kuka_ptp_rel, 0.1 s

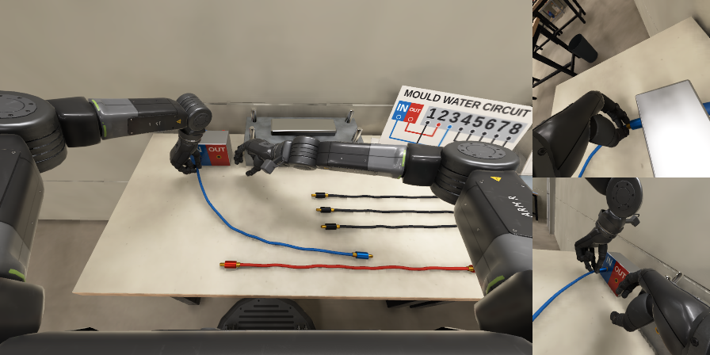R joints 74 28 -98 93 -136 19 -123, 498 69 90, 4 47 -88, 73 60 34, 34, tips 14 23 125, 24 71 125, 6 72 125, -10 40 66, -21 39 60. L joints 92 29 -114 75 -93 87 -25, 526 237 56, 10 -24 -96, 30 -92 26, 3, tips 14 -36 124, 24 -54 126, 6 -55 126, -10 -40 63, -21 -39 56. Torso joints 365. Base. Head 0 52. Camera 70 1 590, 61 0 -79, 0 -100 0

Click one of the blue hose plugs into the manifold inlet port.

L: GRIP(0.0)
L: SET_thumb({thumb_x -0.2, thumb_y 4.8, thumb_z 3.9})
L: SET_index({index_x 0.7, index_y -2.0, index_z 2.0})
L: SET_middle({middle_x 0.3, middle_y -2.2, middle_z 2.2})
L: SET_ring({ring_x 0.1, ring_y 0.5, ring_z -1.5})
L: SET_little({little_x -0.6, little_y 1.0, little_z -0.8})
